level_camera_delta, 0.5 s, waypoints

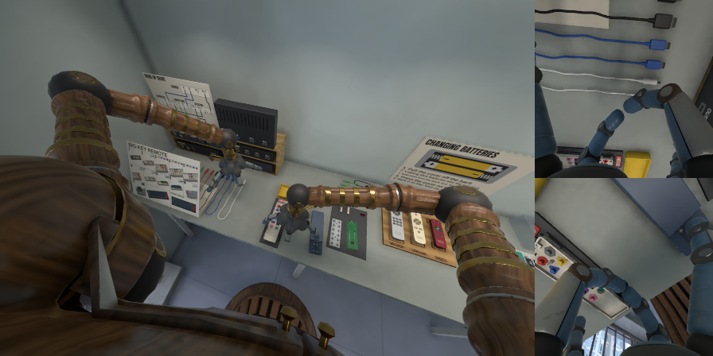R 103 783 317, 0 100 -1, -30 -1 -95, 1, tips 0 -11 162, 122 0 174, 0 10 162, -121 0 174. L -166 760 578, 0 100 -1, -50 1 87, 7, tips 0 13 163, 146 0 158, 0 -13 163, -146 0 158. Base. Head 20 52. Camera 839, 0 79 62, 100 0 0

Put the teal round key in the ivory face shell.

R447509521501503500499t500503498i499500500m500496497r500500500 L500500500500500500501t500500500i500500500m500500500r501500501 B500500500 E499500
